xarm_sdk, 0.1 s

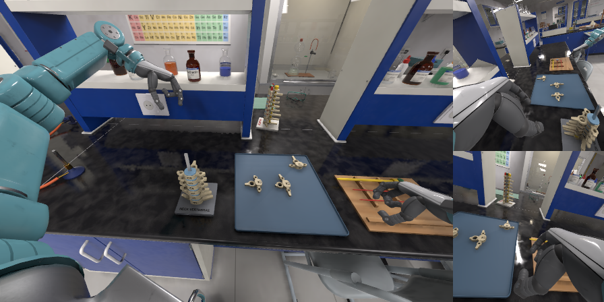R 499 -256 140, 1 44 -90, 100 -2 0, 25, tips 16 19 107, 16 74 108, 6 43 74. L 503 398 326, -27 -38 -88, -82 58 0, 29, tips 16 -16 125, 16 -77 126, 6 -44 74. Base. Head 23 40. Camera 129 34 526, 71 30 -64, 40 -92 0
right.set_servo_cartesian([498.7, -256.2, 140.4, -179.9, -25.9, 88.7])
right.set_gripper_position(217)
right.move_thumb(16.3, 19.1, 106.7)
right.move_index(16.3, 74.2, 108.0)
right.move_middle(6.4, 43.0, 73.9)
left.set_servo_cartesian([503.2, 397.9, 326.1, 179.7, -28.0, -125.2])
left.set_gripper_position(258)
left.move_thumb(15.6, -16.1, 124.8)
left.move_index(15.7, -77.2, 125.7)
left.move_middle(6.1, -43.5, 74.1)
base.move(0.0, 0.0, 0.0)
head.move(23.3, 39.7)

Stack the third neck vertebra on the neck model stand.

right.set_servo_cartesian([514.5, -324.7, 129.4, -179.9, -25.9, 85.7])
right.set_gripper_position(221)
right.move_thumb(16.3, 19.0, 106.8)
right.move_index(16.3, 74.3, 108.0)
right.move_middle(6.4, 43.0, 74.1)
left.set_servo_cartesian([503.2, 397.8, 326.1, 179.7, -28.0, -125.2])
left.set_gripper_position(257)
left.move_thumb(15.8, -15.4, 124.8)
left.move_index(15.7, -77.8, 125.7)
left.move_middle(6.2, -43.6, 74.0)
